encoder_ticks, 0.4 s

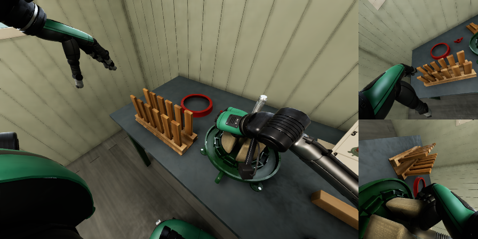R joints 53 31 -53 126 31 -78 -16, 481 -2 166, 56 -18 -81, 28 96 -3, 49, tips 15 8 125, 22 71 125, 4 74 126, -13 75 122, -27 74 109. L joints 25 69 36 123 80 -112 21, 379 402 374, 0 0 -100, -100 0 0, 96, tips 15 12 123, 21 -106 124, 4 -106 125, -13 -107 122, -28 -104 102. Torso joints 205. Base. Camera 156 35 516, 63 32 -70, 39 -92 -7
2647,2398,1443,3484,2398,1161,1865,49,15,8,125,22,71,125,4,74,126,-13,75,122,-27,74,109,2336,2829,2461,3452,2956,777,2286,96,15,12,123,21,-106,124,4,-106,125,-13,-107,122,-28,-104,102,205,0,0,2048

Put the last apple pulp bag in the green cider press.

2636,2404,1436,3483,2384,1174,1864,35,14,53,113,21,50,119,5,58,120,-12,69,121,-26,71,109,2336,2828,2462,3453,2956,776,2286,96,15,12,123,21,-106,124,4,-106,125,-13,-107,122,-28,-104,102,205,0,0,2048
